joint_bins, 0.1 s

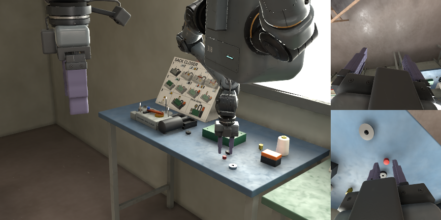R joints -26 68 -95 123 45 -46 -11, -100 -291 860, 0 0 -100, 92 -40 0, 35. L joints 139 35 -139 78 -84 40 118, 541 374 1353, 0 0 -100, 0 -100 0, 94. Torso joints 580. Base. Camera 587 1011 1550, -29 -90 -33, -95 31 1

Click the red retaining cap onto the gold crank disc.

129 127 129 126 125 128 130 94 128 128 128 128 128 128 128 255 128 128 128 128
